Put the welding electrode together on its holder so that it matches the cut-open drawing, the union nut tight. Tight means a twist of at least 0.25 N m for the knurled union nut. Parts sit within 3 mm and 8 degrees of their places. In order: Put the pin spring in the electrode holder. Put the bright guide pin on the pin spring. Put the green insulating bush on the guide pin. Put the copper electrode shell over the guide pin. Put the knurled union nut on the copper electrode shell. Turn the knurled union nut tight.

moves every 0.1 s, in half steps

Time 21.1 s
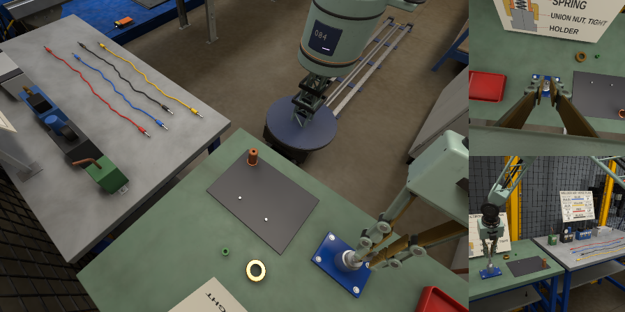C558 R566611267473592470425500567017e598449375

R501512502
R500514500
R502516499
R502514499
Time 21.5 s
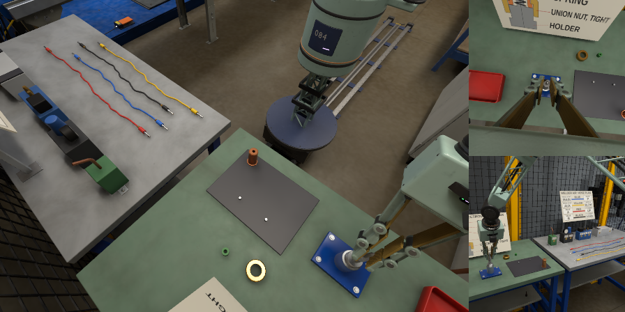C558 R566614267473592470425500567017e598451373

R500510500
R500506500
hold
hold
R500502500500500500511
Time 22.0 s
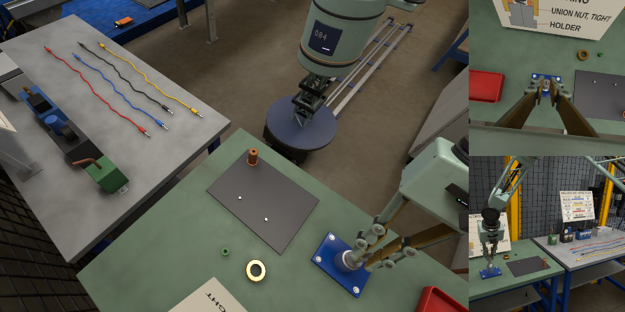C558 R566615267473592470425500567017e598452373

hold
hold
hold
hold
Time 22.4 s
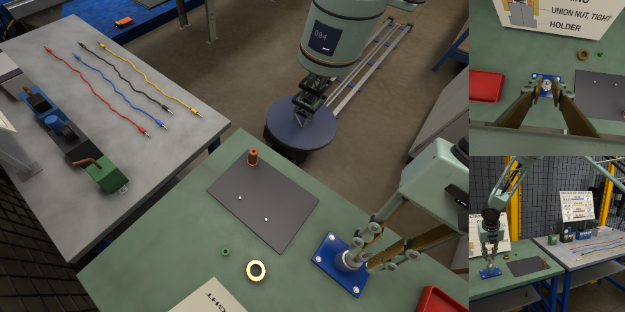C558 R566616267473592470425500567028e598452373

hold
R500496500500500500512
R500492500
R501484502
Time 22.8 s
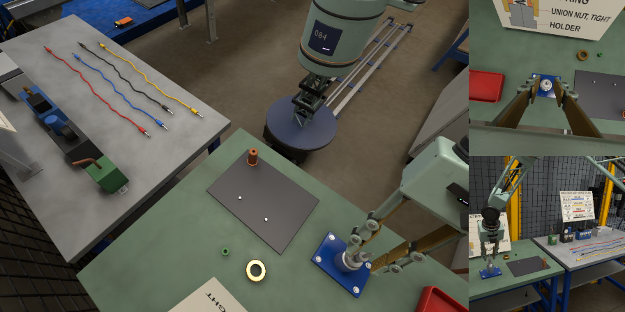C558 R566615267473592470425500567040e598451373

R501474504
R498458507
R490446509501504502500
R472442511499506503500
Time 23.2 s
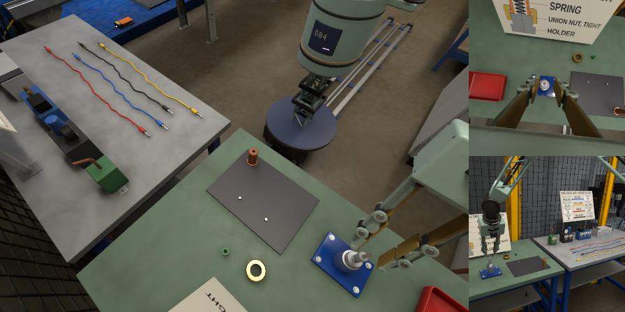C558 R565605269472591470426500568040e599446377

R450446514499508503500
R427464515500510500500
R412488514500510500500
R404514514499510503500
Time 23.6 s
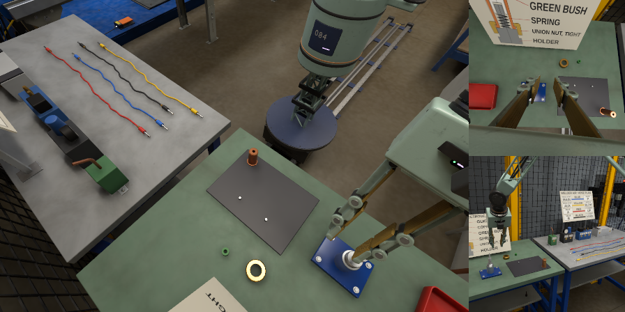C558 R549599272470591471431500572040e592442382

R401530513499510504500
R403538513497510505500
R403546511497510503500
R404552510497510503500
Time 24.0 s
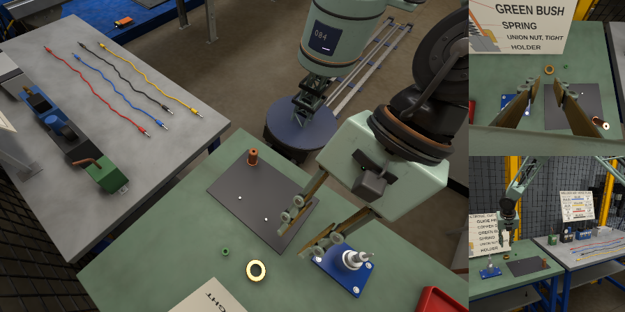C558 R528608275467590472436500577040e581448379

R408556507497510505500
R414560507497510505500
R418558506497510505500
R425556503497510505500
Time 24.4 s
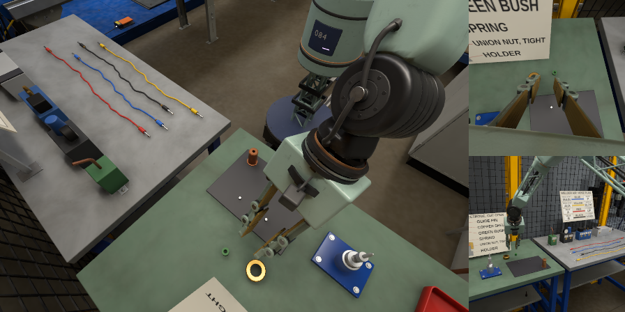C558 R510620276463589474442500581040e570458375

R437550501497508505500
R454540500497506503500
R470528497497504503500
R482518497
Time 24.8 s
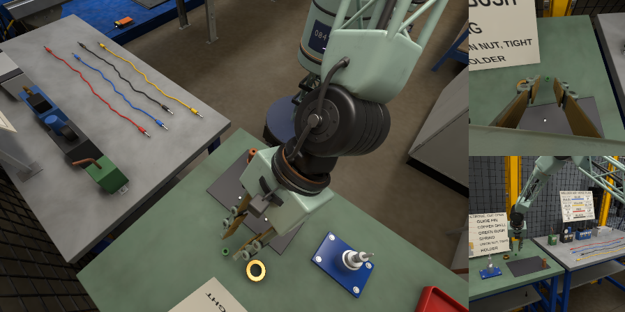C558 R501628276462589475445500584040e563466372

R493510498
R496504499
hold
hold
